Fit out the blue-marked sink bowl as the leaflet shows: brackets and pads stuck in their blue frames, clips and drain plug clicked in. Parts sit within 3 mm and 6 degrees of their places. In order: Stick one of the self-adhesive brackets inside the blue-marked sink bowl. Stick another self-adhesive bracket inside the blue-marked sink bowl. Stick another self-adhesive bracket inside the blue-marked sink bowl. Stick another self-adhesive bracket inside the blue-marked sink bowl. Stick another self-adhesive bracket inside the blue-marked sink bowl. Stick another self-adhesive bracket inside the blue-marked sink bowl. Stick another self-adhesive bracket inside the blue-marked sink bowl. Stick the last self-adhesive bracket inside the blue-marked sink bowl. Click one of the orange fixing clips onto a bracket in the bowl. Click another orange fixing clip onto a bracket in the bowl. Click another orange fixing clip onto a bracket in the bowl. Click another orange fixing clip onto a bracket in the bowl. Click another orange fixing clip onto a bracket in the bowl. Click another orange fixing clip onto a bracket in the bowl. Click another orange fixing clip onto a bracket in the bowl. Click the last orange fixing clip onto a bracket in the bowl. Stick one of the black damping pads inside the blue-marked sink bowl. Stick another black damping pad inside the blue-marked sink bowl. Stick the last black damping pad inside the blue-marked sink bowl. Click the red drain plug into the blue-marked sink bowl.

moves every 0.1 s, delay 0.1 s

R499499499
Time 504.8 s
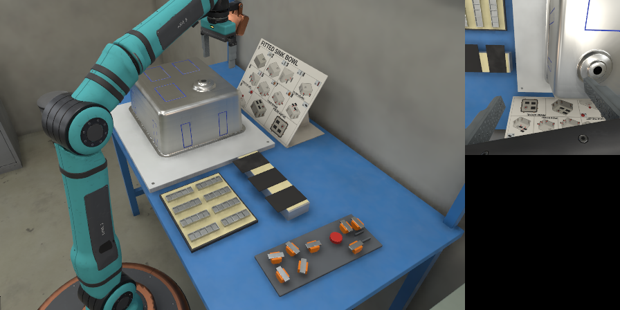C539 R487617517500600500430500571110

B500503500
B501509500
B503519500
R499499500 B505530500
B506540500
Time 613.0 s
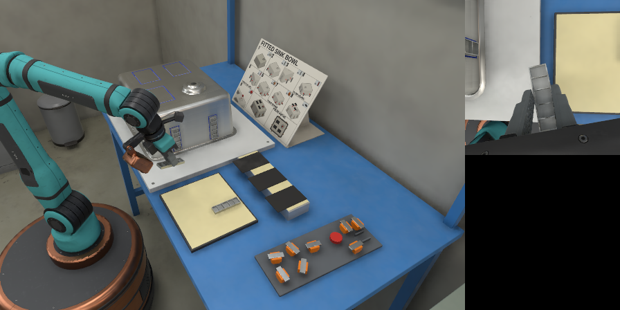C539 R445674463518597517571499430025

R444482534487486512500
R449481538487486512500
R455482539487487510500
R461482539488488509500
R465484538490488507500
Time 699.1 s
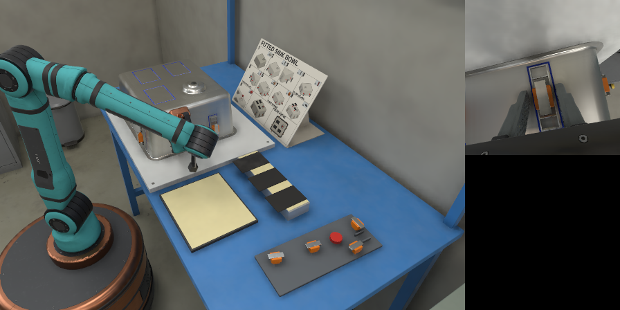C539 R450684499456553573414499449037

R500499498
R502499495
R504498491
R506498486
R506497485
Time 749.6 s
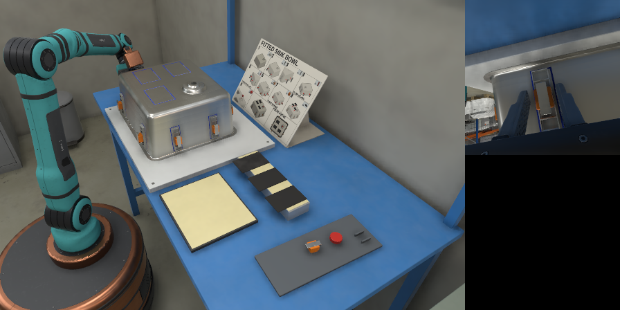C539 R394684595540561431586500550037

R494498508
hold
hold
hold
R499493502501500501503
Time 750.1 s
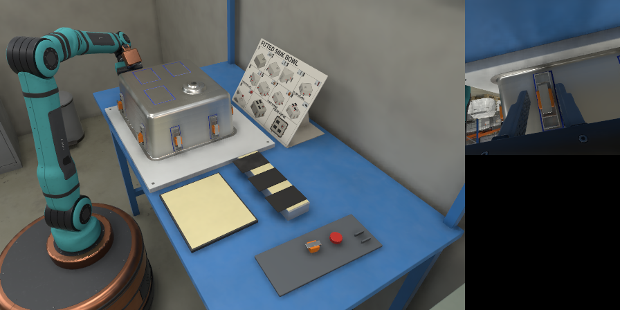C539 R392684597539561432586500550037

R499485505502500501500
R503471507505500503500
R508460504508500504500
R516450498511501506503
R521446492513501507495
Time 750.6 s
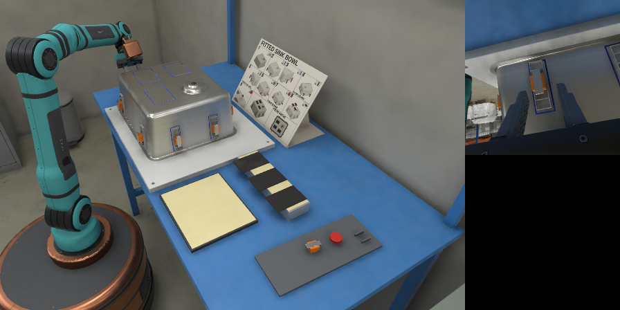C539 R395669599535570438587501550040

R527445486514503508500
R529449481514504508500
R532453474514505507500
R534457469513506506500
R536463463513508505500
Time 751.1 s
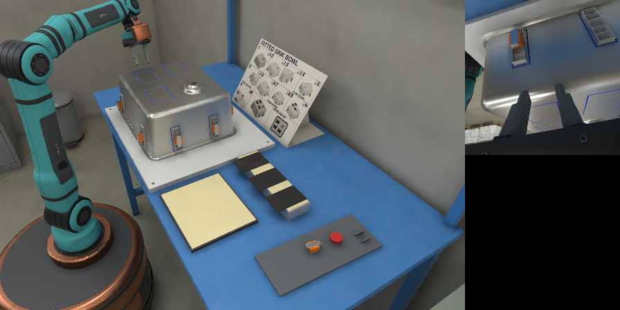C539 R408649591523584452590501545035

R537470460512510505500
R538477456511511504500
R538482453510512503500
R539487451509513502500
R539491449508514502500
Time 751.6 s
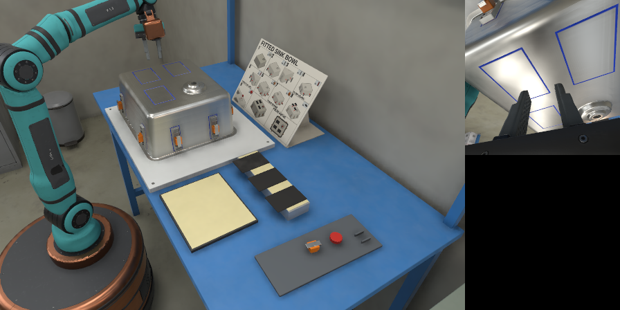C539 R426639570509593466596501526035

R538496449507515501500
R537499448507515501500
R536502448506515500500
R536505447506515500500
R536508447505515499500
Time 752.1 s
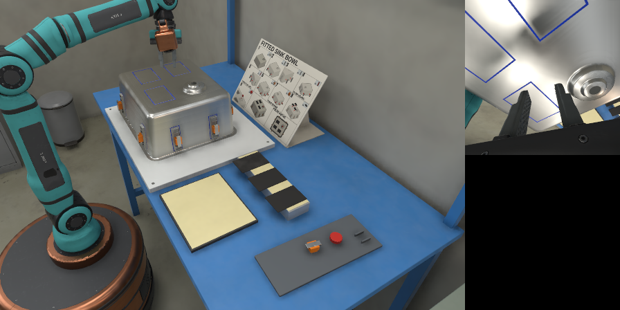C539 R443640547500597475600501503035

R535511446505515499500
R535512447505515499500
R534513447505515499500
R534514447505515499500
R533515448504515498500
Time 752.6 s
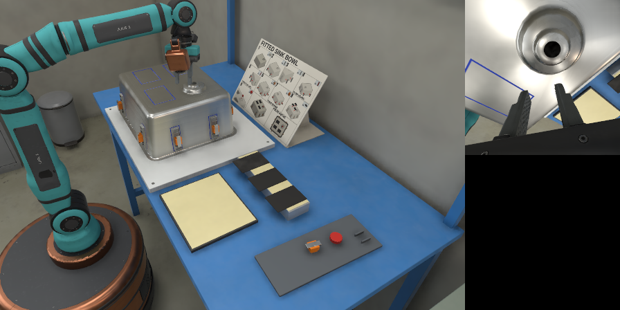C539 R459645523495599485598502480035

R534516448504515498500
R535516449505514498500
R536517449505514497500
R537517450506514497500
R537516449506514496500
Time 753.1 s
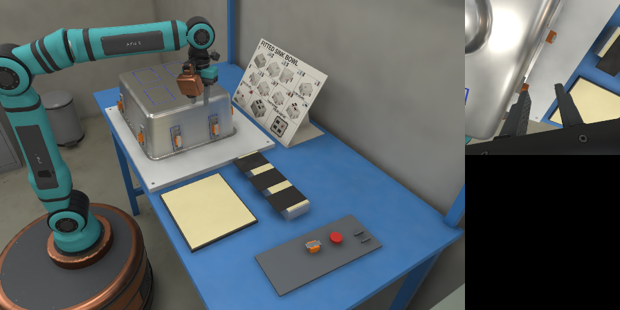C539 R476653501496600495591501459035

R539516447506513496500
R539516447506513496500
R540517448506513495500
R540517450507512494500
R540516450507512494500
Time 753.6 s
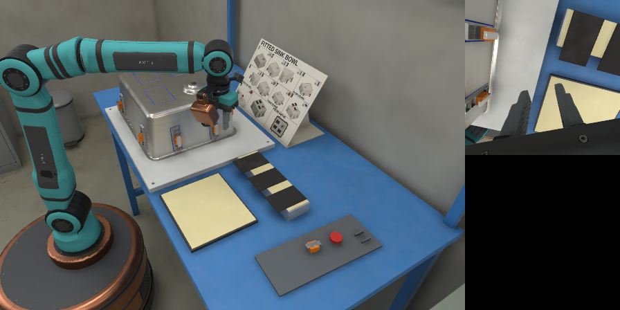C539 R492660480502600505583501444035

R539515450507512494500
R539516450507512493500
R539516450507512492500
R539516450507512492500
R539516450507512492500
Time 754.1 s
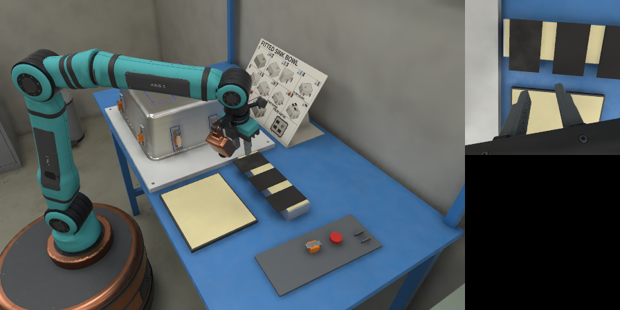C539 R510667457514598515571501430035

R539515451507511492500
R539513450506511491500
R538512449506512491500
R538512447505512491500
R537511447505512491500
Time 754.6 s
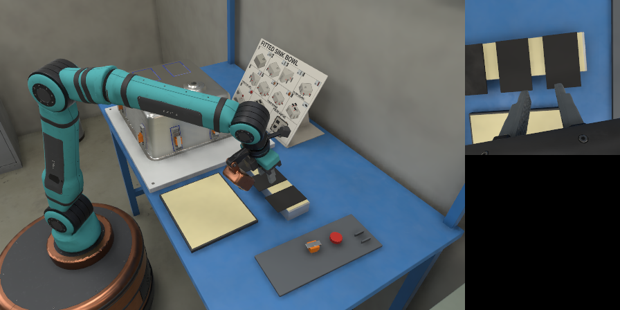C539 R528673435529593521558501418035

R537512446505512492500
R536514446504512492500
R536516446504512491500
R536518447503512491500
R534520452503511492500
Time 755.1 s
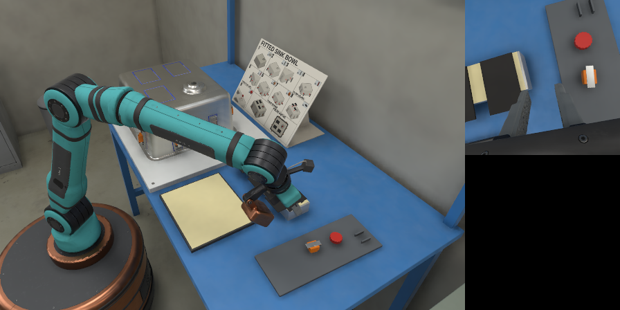C539 R544680410544587521542501409035

R531523459502510493500
R523525471501507495500
R516524481501505496500
R509520492
R504514497
